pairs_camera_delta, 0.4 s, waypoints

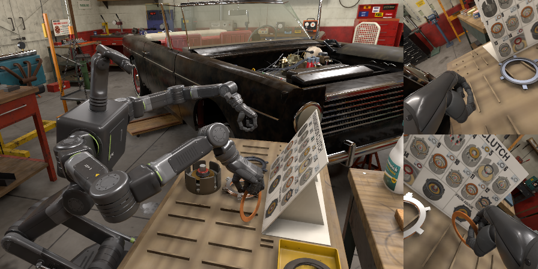R 142 184 894, 3 92 39, 98 6 -21, 0, tips 17 43 106, 19 52 107, 6 45 63, -11 43 56, -22 42 51. L 215 -11 1389, -3 98 17, -96 -8 26, 0, tips 17 -41 106, 20 -50 107, 7 -44 68, -10 -42 60, -22 -41 54. Base. Camera 642, -3 -92 -40

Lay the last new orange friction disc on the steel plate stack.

R: position x=-3 y=+10 z=+5 rotation rx=+0.2 ry=-9.9 rz=-4.5 thumb thumb_x=+1 thumb_y=+8 thumb_z=-5 index index_x=+1 index_y=-6 index_z=-4 middle middle_x=+0 middle_y=+0 middle_z=+0 ring ring_x=+0 ring_y=+0 ring_z=+0 little little_x=+0 little_y=+0 little_z=+0 | L: position x=+0 y=+0 z=+0 thumb thumb_x=+1 thumb_y=-2 thumb_z=-1 index index_x=+0 index_y=+1 index_z=-1 middle middle_x=+0 middle_y=+0 middle_z=-1 ring ring_x=+0 ring_y=+0 ring_z=-1 little little_x=+0 little_y=+0 little_z=-1 | base forward=+0 left=+0 turn_left=+0.0
